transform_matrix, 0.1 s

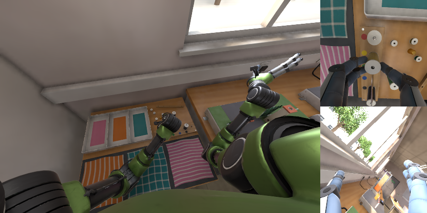R 463 -636 487, 49 -79 36, -68 -10 72, 126, tips 0 -75 146, 12 74 147, -12 74 147. L 394 -111 91, 0 0 -100, 100 -1 0, 21, tips 0 19 145, 12 -21 146, -12 -17 146. Base. Head -10 55. Camera 104 -15 791, 56 -10 -82, -17 -98 0
right matrix: 0.536 -0.685 0.494 0.463 0.603 -0.099 -0.792 -0.636 0.591 0.722 0.360 0.487; gripper: 0.126; thumb: 0.000 -0.075 0.146; index: 0.012 0.074 0.147; middle: -0.012 0.074 0.147
left matrix: 0.007 1.000 -0.001 0.394 1.000 -0.007 0.000 -0.111 0.000 -0.001 -1.000 0.091; gripper: 0.021; thumb: 0.000 0.019 0.145; index: 0.012 -0.021 0.146; middle: -0.012 -0.017 0.146
base: 0.000 0.000 0.000
head: -0.174 0.961

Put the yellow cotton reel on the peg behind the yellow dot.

right matrix: 0.536 -0.685 0.494 0.463 0.603 -0.099 -0.791 -0.636 0.591 0.722 0.361 0.487
left matrix: 0.007 1.000 -0.001 0.395 1.000 -0.007 0.000 -0.111 0.000 -0.001 -1.000 0.084; gripper: 0.006; thumb: 0.000 0.010 0.142; index: 0.012 -0.012 0.144; middle: -0.012 -0.011 0.144
